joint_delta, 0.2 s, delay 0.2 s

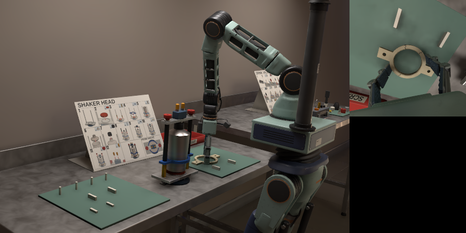R joints -23 55 -29 122 75 24 74, 410 -25 15, 0 0 -100, -59 80 0, 106. Torso joints 441. Base. Camera -625 1540 619, 60 -77 -22, -77 -63 7

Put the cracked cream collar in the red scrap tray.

R496495495503493503506492
